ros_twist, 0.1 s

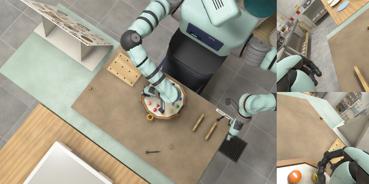R 471 -70 54, 0 0 -100, 8 -100 0, 0, tips 14 34 90, 20 40 90, 5 38 53. L 421 332 142, 0 0 -100, -94 -33 0, 24, tips 14 -14 90, 13 -65 92, 5 -36 62. Base. Camera 753 43 1289, -21 -13 -97, -57 82 1

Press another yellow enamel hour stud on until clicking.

right_twist: {linear: {x: 0.069, y: 0.065, z: 0.025}, angular: {x: 0.00, y: 0.00, z: 0.00}}
right_gripper: {position: 0.000}
right_thumb: {thumb_x: 0.000, thumb_y: 0.000, thumb_z: 0.000}
right_index: {index_x: 0.000, index_y: 0.000, index_z: 0.000}
right_middle: {middle_x: 0.000, middle_y: 0.000, middle_z: 0.000}
left_twist: {linear: {x: 0.000, y: 0.000, z: 0.000}, angular: {x: 0.00, y: 0.00, z: 0.00}}
left_gripper: {position: 0.025}
left_thumb: {thumb_x: 0.000, thumb_y: 0.000, thumb_z: 0.000}
left_index: {index_x: 0.000, index_y: 0.000, index_z: 0.000}
left_middle: {middle_x: 0.000, middle_y: 0.000, middle_z: 0.000}
cmd_vel: {linear: {x: 0.000, y: 0.000}, angular: {z: 0.00}}
